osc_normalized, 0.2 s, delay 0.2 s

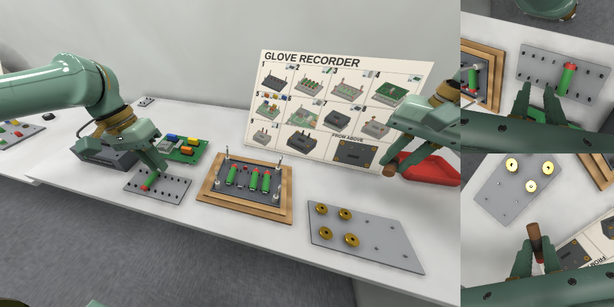R 525 -243 956, 1 0 -100, 51 86 1, 17. L 430 268 892, 0 -32 -95, 0 95 -32, 22. Base. Camera 233 22 1190, 68 19 -70, 27 -96 0

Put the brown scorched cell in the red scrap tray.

[0.106, -0.182, -0.013, 0.002, -0.001, -0.066, 0.82, -0.034, 0.078, -0.018, 0.179, -0.005, -0.012, 0.60, 0.000, 0.000, 0.000]
